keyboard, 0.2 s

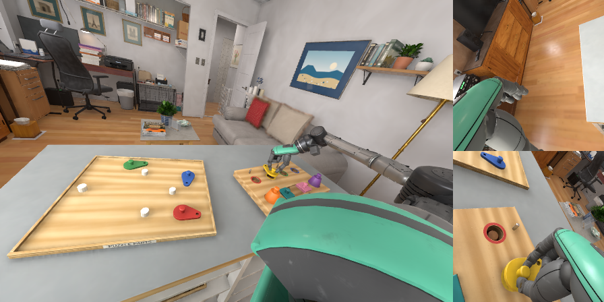R 288 340 548, -1 100 1, -92 -1 38, 6, tips 15 31 124, 16 59 125, 7 45 63, -10 42 56, -22 42 51. L -391 30 -84, 0 100 0, 81 0 -58, 96, tips 15 12 123, 21 -106 124, 4 -106 125, -13 -107 122, -28 -104 102. Base. Head -55 20. Camera 415, 10 47 87, 98 -21 0

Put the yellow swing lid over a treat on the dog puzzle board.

R> f11 x6
